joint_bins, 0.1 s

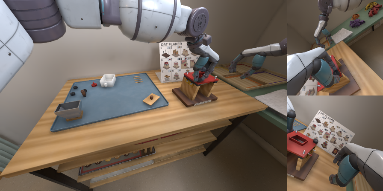R joints 138 89 -87 100 90 -62 7, 704 -590 166, 11 5 -99, 99 11 11, 45, tips 22 25 153, 29 90 155, 6 91 154. L joints 150 3 -102 84 118 -46 -7, 670 -341 167, 1 0 -100, -14 99 0, 7, tips 22 -38 153, 24 -77 155, 9 -55 79. Torso joints 280. Camera 263 -9 401, 78 -8 -62, -11 -99 0

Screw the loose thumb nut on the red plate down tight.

128 128 128 128 128 128 128 97 128 128 128 128 128 128 128 128 128 126 128 130 126 130 125 123 0 128 128 128 128 128 128 128 128 128 128
